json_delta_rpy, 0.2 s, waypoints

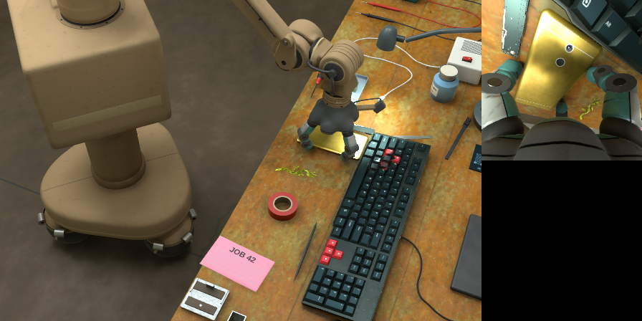R 444 -549 22, -4 -5 -100, -69 -72 6, 93, tips 0 -70 120, 44 25 120, -43 25 119. Camera -65 -1401 1080, 21 62 -75, 94 -35 -2

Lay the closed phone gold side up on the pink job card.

{"arm": {"position": {"x": 0.0, "y": -0.2, "z": 0.2}, "rotation": {"roll": 0.2, "pitch": -0.3, "yaw": 0.1}, "grip": 0.65, "thumb": {"thumb_x": 0.0, "thumb_y": 8.4, "thumb_z": -0.6}, "index": {"index_x": -3.0, "index_y": -2.0, "index_z": 0.0}, "middle": {"middle_x": 3.0, "middle_y": -2.0, "middle_z": 0.0}}}
